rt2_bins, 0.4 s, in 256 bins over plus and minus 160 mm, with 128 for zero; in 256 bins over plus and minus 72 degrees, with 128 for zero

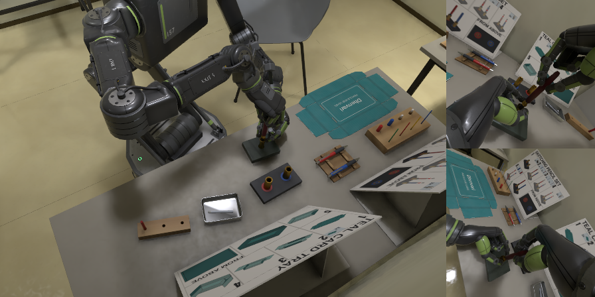R 482 -80 890, 3 -6 -100, 96 27 1, 5, tips 15 34 124, 23 53 125, 6 56 125, -10 43 56, -22 42 51. L 483 -77 808, 1 -95 -31, -100 0 0, 7, tips 15 -31 124, 15 -62 126, 7 -44 74, -10 -41 65, -22 -39 60. Base. Camera 714 -633 1640, -31 45 -84, 80 60 3

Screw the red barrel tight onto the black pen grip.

0 129 129 127 128 128 128 255 128 128 128 128 128 128 128 128 128 128 128 128 128 128 128 128 128 128 128 128 128 236 128 128 128 128 128 128 128 128 128 128 128 128 128 128 128 128 128 128
